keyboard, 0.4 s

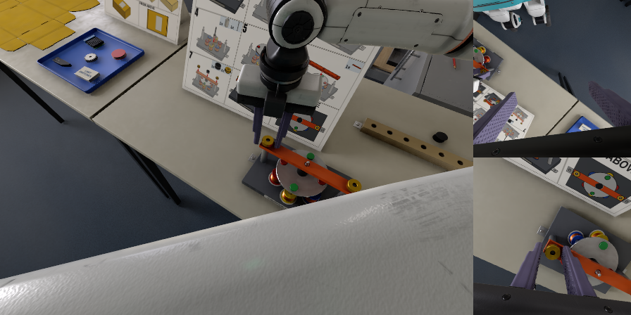R 69 392 273, 1 100 0, 97 -1 -24, 35. L -261 23 207, 0 100 0, -97 0 -24, 128. Base. Head -14 60. Camera 506, 0 87 50, 100 0 0

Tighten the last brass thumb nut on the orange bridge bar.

R> r1 q47
